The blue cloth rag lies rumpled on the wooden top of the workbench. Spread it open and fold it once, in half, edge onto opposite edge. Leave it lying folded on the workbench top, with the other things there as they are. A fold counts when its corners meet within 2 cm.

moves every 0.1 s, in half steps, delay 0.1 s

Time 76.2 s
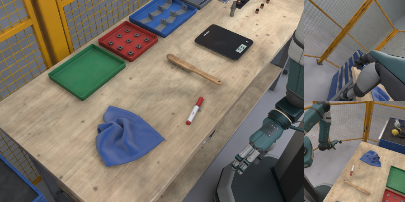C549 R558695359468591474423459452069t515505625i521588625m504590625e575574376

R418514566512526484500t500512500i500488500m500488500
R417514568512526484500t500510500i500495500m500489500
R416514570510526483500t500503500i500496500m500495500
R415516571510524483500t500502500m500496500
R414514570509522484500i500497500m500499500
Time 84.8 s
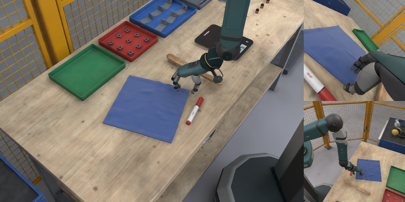C549 R529716449495600498406496534042t515518624i521575625m504575625e564577442

R504534514502502501500
R501520505
hold
Ri500501500
Rm500501500
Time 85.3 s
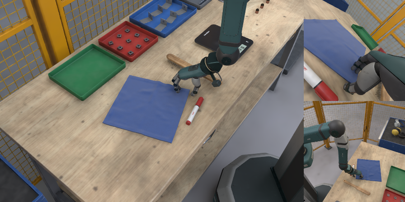C549 R529720451495600499406496535042t516518624i521575625m504575625e563581444

Rt499505500i500495500m500495500
Ri500495500
Rt499505500i500495500
Rt499505500i500495500m500496500
Rt500505500i500495500m500496500
Rt500506500i500495500m500496501
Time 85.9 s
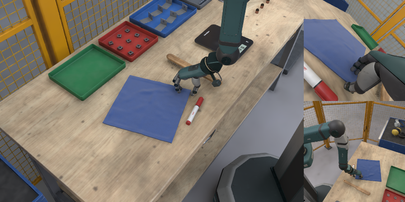C549 R529720451495600499406496535033t516521625i521569626m504569625e563581444

Rt500506500i500494500m500496501
Rt499507500i500494500m500495500
Rt499506500i500494500m500495500
Rt499507500i500493500m500495500
Rt500508499i500493499m500495500
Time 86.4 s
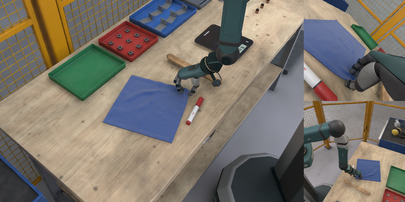C549 R529720451495600499406495535019t515527625i521561626m504562625e563581444

Rt500508499i500493499m500495500
Rt500508499i500493499m500495500
Rm500496501
Rt500505500i500494500m500496501
Rt500505500i500494499m500495500
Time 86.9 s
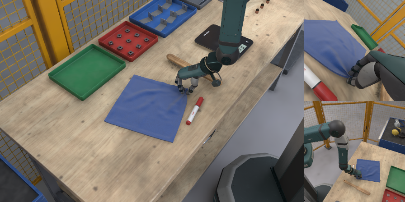C549 R529720451494600499406495535004t515535625i521554626m504555625e563581444

Rt500507500i500494499m500499500
Rt500508498i499495498m500498499
Rt501520493i498486495m500493497
R502506497t503531486i497480491m501489495
Rt504534484i497478490m501489495
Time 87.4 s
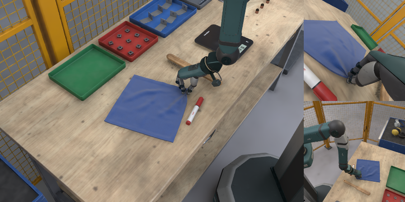C549 R529720451494600499406495535000t515537626i522550626m504551625e563581444

Rm501490495
Rt503534484i497478489m500490495
hold
hold
hold
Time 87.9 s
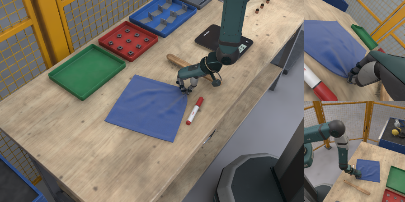C549 R529720451494600499406495535000t515537625i521550626m504550625e563581444

R494486503499500497500
R483466506498502496500
R471446511498502496500
R463432516498502496500
R453432522498502496500
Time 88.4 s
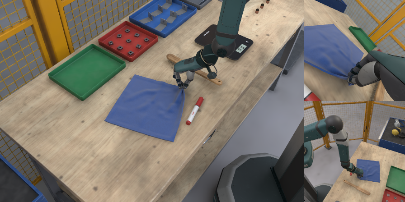C549 R523710453497600497407498536000t515538625i521550626m504549624e567571443

R443438527498504496500
R433452533
R425466538500502500500
R424488540500504500500
R424510540
